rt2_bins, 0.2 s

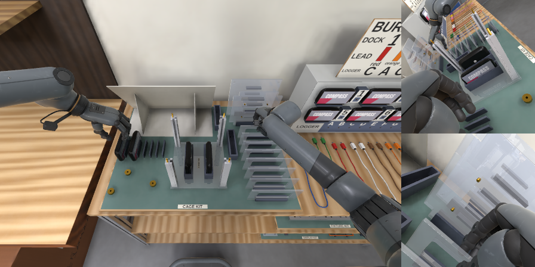R 660 -262 91, 4 0 -100, 100 8 4, 8, tips 16 34 124, 25 59 125, 6 60 125, -14 61 121. L 516 285 212, -1 0 -100, -16 99 0, 33, tips 16 -22 124, 26 -72 125, 6 -71 125, -15 -72 121. Base. Head -1 52. Camera 126 -1 716, 62 -1 -78, -1 -100 0

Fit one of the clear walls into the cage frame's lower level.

0 128 128 128 128 128 128 255 128 131 128 128 125 128 128 125 128 128 126 128 128 128 128 128 128 128 166 128 128 128 128 128 128 128 128 128 128 128 128 128 128 128 128 128
